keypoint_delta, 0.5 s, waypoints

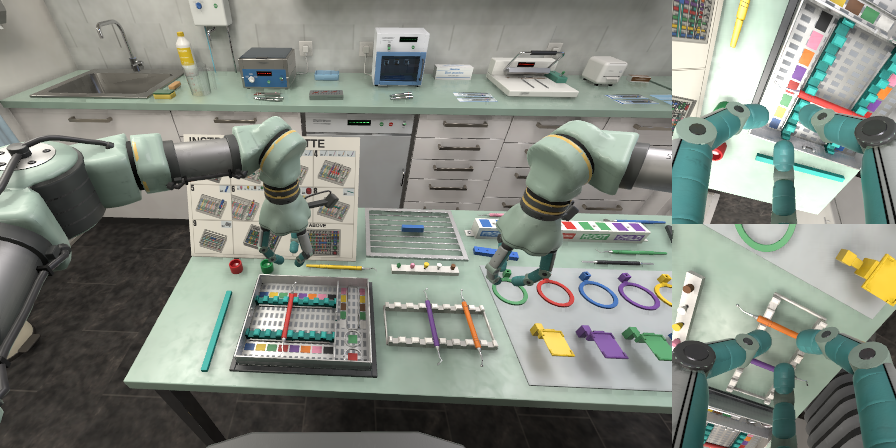R 311 436 371, 0 100 0, -8 0 -100, 24, tips 0 -20 146, 17 10 147, -17 10 147. L -93 456 437, 0 100 0, 77 0 -64, 28, tips 0 22 147, 19 -11 147, -19 -11 147. Base. Head 0 40. Camera 572, 0 65 76, 100 0 0

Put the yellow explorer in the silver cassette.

R500500500501500505500500496t500499500i499500500m500500500 L558511534479499491522499512t500498500i498502499m503501500
